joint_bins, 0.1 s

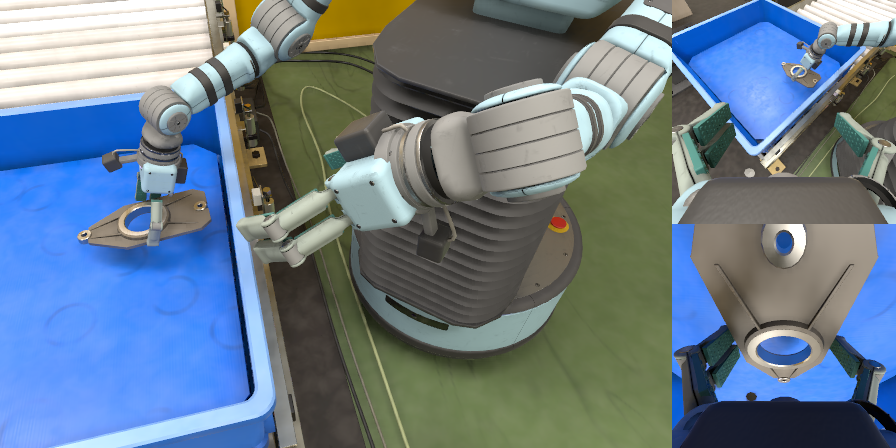R joints 21 28 55 19 -61 -153, 440 -475 358, 27 -21 -94, 64 77 2, 112. L joints 59 -13 55 45 -98 -66, 525 -75 685, 0 -80 -61, -100 0 0, 120. Torso joints 5. Camera 799 131 1011, -59 -34 -73, -51 86 1

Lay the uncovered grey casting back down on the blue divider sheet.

129 127 119 128 136 124 178 128 128 128 128 128 128 255 128
